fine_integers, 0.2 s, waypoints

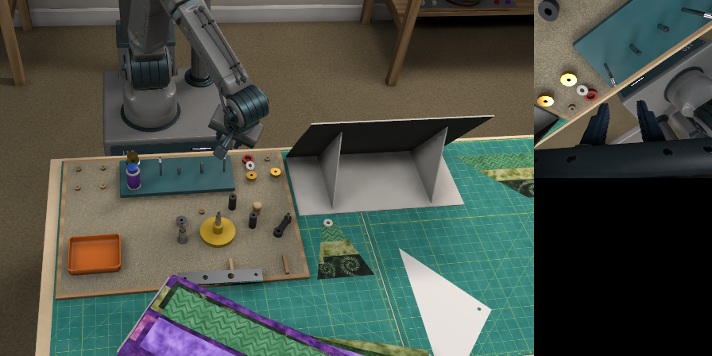R 362 172 129, -47 -7 -88, -41 -87 29, 35. Base. Camera 1443 -17 1223, -65 18 -74, 16 98 9
36209,17160,12864,27833,-7099,-6620,3496,0,0,0

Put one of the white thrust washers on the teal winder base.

36870,21105,11864,29043,-1669,-8404,3896,36,2,-5
